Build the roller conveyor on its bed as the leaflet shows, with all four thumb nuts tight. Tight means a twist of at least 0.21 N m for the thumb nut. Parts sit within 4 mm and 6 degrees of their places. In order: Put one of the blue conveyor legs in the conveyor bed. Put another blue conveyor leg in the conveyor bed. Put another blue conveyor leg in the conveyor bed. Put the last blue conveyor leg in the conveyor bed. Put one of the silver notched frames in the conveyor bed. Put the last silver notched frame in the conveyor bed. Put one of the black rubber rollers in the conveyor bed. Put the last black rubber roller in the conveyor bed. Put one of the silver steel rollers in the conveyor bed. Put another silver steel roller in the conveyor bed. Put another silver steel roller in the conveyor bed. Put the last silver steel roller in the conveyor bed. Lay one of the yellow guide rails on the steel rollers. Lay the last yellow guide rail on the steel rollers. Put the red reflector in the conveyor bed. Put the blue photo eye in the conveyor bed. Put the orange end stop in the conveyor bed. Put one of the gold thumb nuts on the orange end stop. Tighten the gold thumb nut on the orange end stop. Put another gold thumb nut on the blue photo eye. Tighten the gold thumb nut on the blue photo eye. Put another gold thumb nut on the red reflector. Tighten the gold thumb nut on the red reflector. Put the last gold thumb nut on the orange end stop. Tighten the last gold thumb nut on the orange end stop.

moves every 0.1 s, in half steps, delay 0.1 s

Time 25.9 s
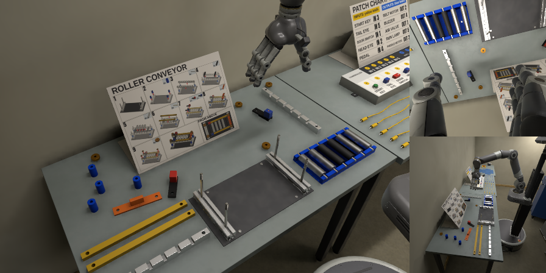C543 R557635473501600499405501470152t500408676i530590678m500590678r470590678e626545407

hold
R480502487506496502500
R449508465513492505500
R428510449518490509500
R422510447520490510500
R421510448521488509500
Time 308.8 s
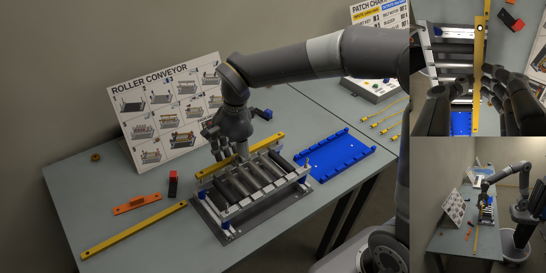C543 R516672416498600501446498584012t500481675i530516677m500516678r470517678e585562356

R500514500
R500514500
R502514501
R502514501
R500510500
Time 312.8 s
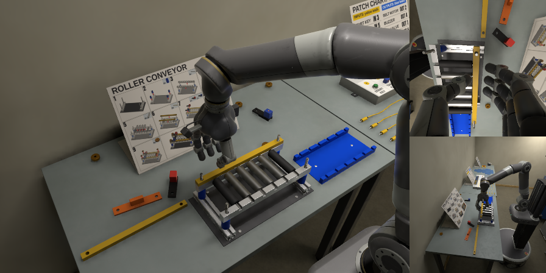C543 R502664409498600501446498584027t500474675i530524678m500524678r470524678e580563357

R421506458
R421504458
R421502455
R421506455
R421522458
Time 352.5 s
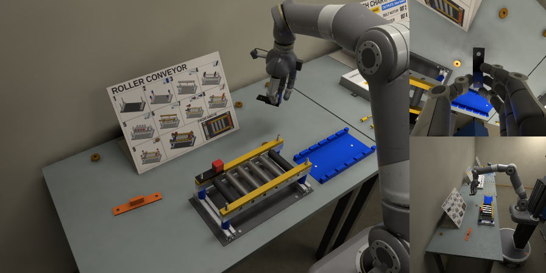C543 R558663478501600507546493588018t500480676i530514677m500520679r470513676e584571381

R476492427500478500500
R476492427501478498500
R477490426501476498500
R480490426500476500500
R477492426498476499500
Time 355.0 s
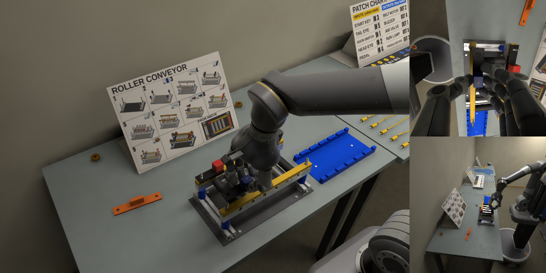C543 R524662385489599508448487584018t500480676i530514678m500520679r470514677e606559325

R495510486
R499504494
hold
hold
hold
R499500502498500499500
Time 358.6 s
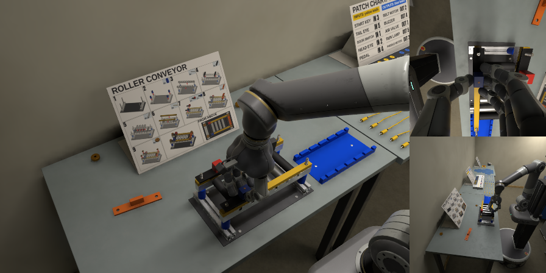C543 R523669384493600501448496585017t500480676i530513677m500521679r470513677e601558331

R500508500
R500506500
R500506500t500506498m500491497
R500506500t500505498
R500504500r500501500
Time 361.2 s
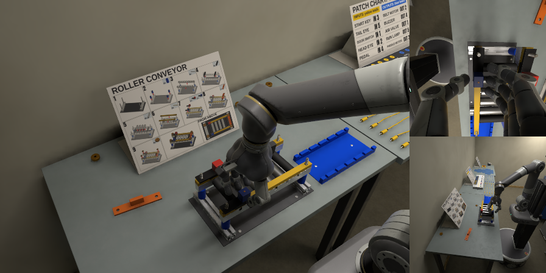C543 R523670384493600501448496585035t500470676i530528678m500528678r470528678e601558332

R494468501
R488470503
R483470505
R485472506
R492482504
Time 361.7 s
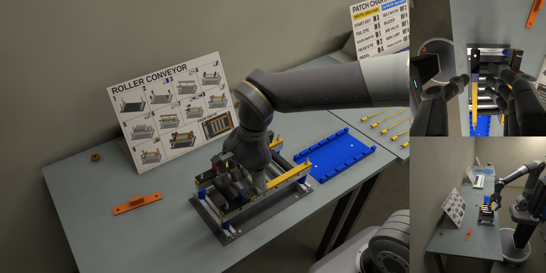C543 R520662385493600501448496585035t500470676i530528678m500528678r470528678e601558331

hold
hold
hold
R463500509t500503499i500499500m500499500
R424500516t500508497i500496499m500496499r500497499
R410506521t500503499i500499500m500499500r500499500
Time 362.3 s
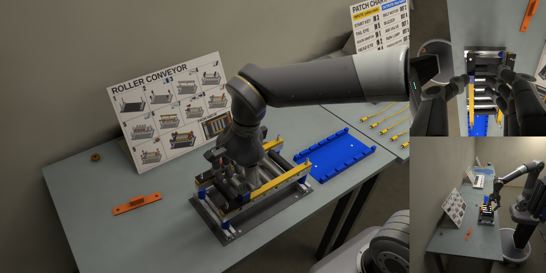C543 R512661387494600501448496586031t500472675i530527678m500527678r470528678e595558337

R412504518t500507498i500496499m500496499r500496499
R412500518t500499501i500499500m500499500r500498500
R410500518t500502500i500498500m500498500r500499500
R408500520t500497502i500500501m500500501r500500501
R413502521t500498501
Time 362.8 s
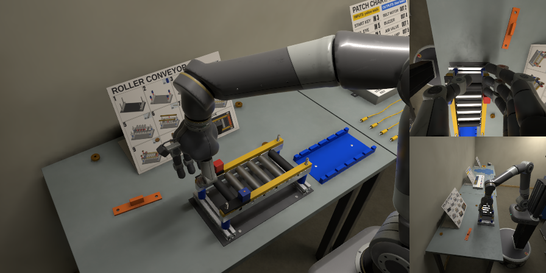C543 R487661392494600501448496586026t500475675i530524678m500524678r470525678e577563354

R418518520500502500500
R426536520500506500500
R430542519502508501500
R431538517503508500500
R431536517501508498500
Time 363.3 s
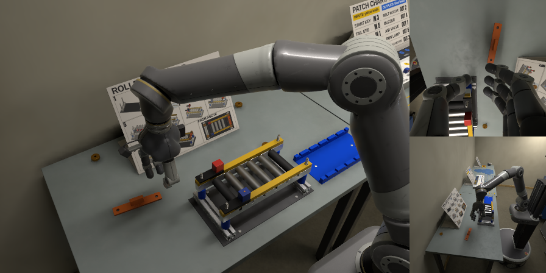C543 R466670397496600501453497588028t500474676i530524678m500525679r470525678e558573365

R431538517500508500500
R431538517502508501500
R432536518503506500500
R453536511
R478536506
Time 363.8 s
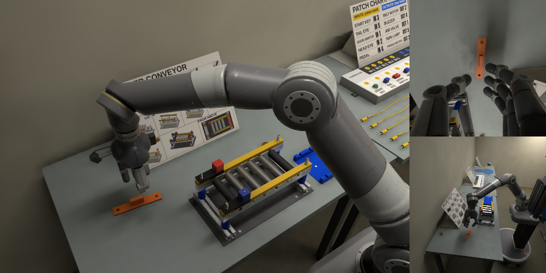C543 R448680402498600502458498591028t500474676i530524678m500525679r470525678e541588370

R492534504
R490534503
R488536503
R489534504
R495520503
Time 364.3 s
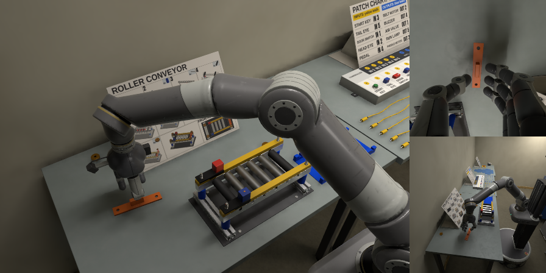C543 R445690403498600502458497591028t500474676i530524678m500525679r470525678e537593372

hold
hold
hold
hold
R501508498500502500500
R500518497
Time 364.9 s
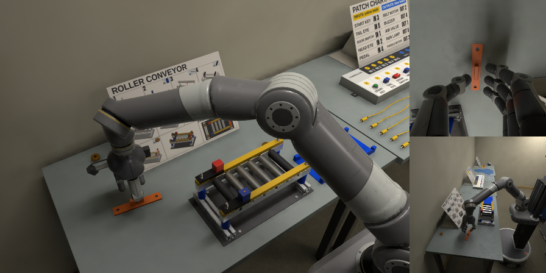C543 R445691403497600502458497591028t500474676i530524678m500525679r470525678e537593372

R500524497
R501522498
R500518500
R500514500499502502500
R500514500
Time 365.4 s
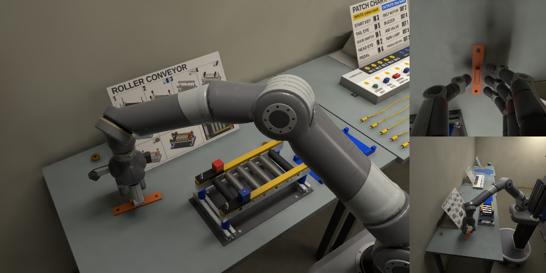C543 R445697402497600502459497591028t500474676i530524678m500525679r470525678e536594373

R502512501502500501500
R500514500
R498514499500500500500
hold
hold
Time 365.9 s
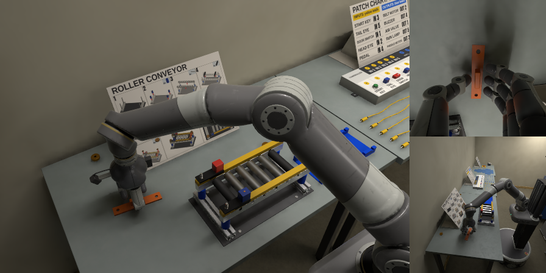C543 R445700402497600502460497591028t500474676i530524678m500525679r470525678e535596373

R501498498
hold
hold
Rt500504500i500495500m500495500r500496500
Rt500505500i500494500m500494500r500495500
Rt500505500i500494500m500494500r500495500
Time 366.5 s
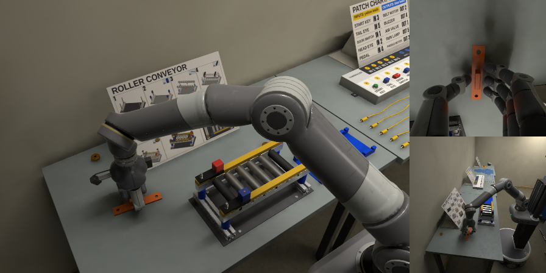C543 R445700402497600502460497591024t500475676i530522678m500523679r470523678e535595373

Rt500505500i500494500m500494500r500495500
Rt500505500i500494500m500494500r500495500
Rt500505500i500494500m500494500r500495500
Rt500505500m500496499r500495500
Rt500503499i500498499r500498499
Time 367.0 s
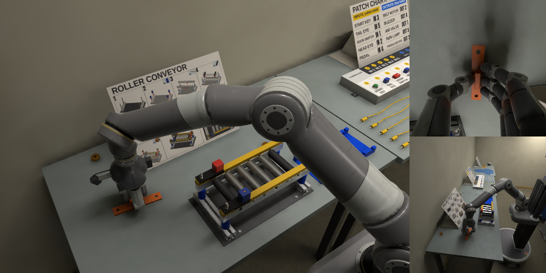C543 R445700402497600502460497591010t500482676i530513679m500515679r470516678e535595373

Rt500509496i500496498m500494497r500496498
Rt500514493i500493497m500490496r500494497
Rt500512494i500495497r500496498
Rt500512495i500495498m500488495r500495498
Rt500512495m500486495
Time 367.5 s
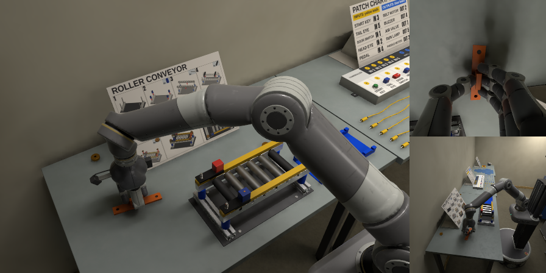C543 R445700402497600502460497591007t500486674i530506675m500515679r470512676e535595373

Rt500514494i500497499r500494498
hold
Rt500512495i500499500r500495499
R500494500t500510496i500501501m500486495r500497499
R500488500t500506498i500503502m500488496r500499500
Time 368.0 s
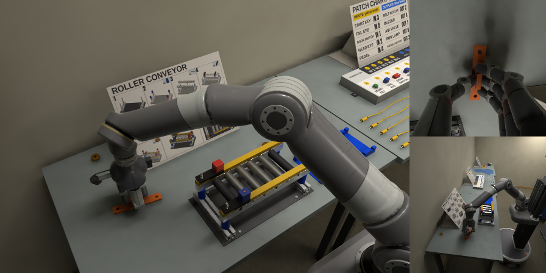C543 R445700402497600502460497591006t500486674i530504675m500516679r470511677e535595373

R500482500
R499478502t500506498i500503501m500489496
R500476500t500506498r500499499
R500478500t500505498m500490496
R500486500i500501500r500500499
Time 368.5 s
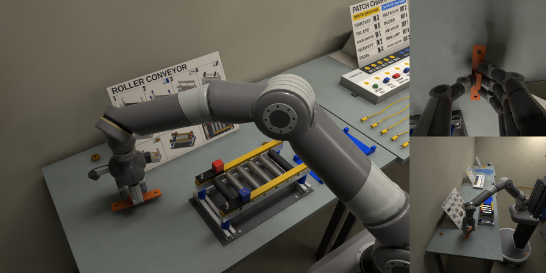C543 R444694402497600502460497591007t500485675i530507676m500515679r470511677e536593372

Rt500505498
hold
hold
R501478498e506494505
R501458498t500507498i500499500m500489496r500499500
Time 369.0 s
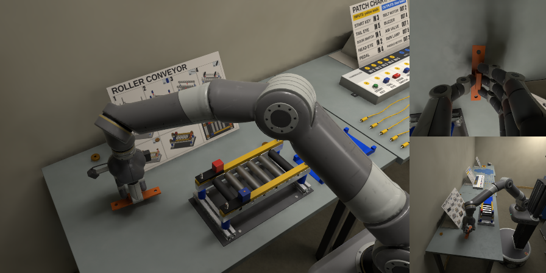C543 R444692402497600502460497591007t500485675i530508676m500515679r470512676e537593373

R503452500t500507497r500498500
R504456498500498500500
R513446500500492500500
R524436499500484500500t500507498
R531432493501480498500t500506498r500499500
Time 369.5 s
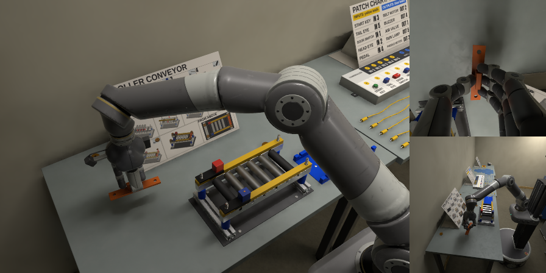C543 R447677402496600502454496589007t500485675i530507676m500515679r470511677e542586371

R532434492501480498500
R531432493500480500500t500507497m500488496r500498500
R535436497498480499500t500508497i500499500
R552458505501476498500r500498499
R573482514501468498500t500507497
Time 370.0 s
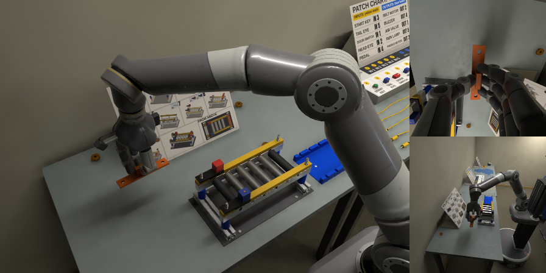C543 R458661401496600503436495577007t500485675i530506676m500515679r470511677e554576367

R586492517500466500500t500506498m500490496r500499499
R589494516499466502500i500501500
R589494513500466500500m500489496
R587492515500466500500t500506498
R587492515500466500500
